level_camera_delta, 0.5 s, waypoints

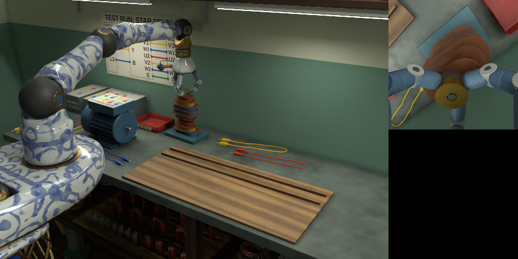R -52 511 1550, 0 100 0, 31 0 95, 28, tips 0 -23 132, 19 8 131, -16 16 132. Base. Camera 693, -1 39 92, 100 3 0

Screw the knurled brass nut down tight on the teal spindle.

R501501500500515501485t500517489i475497483m515474480 B500500500
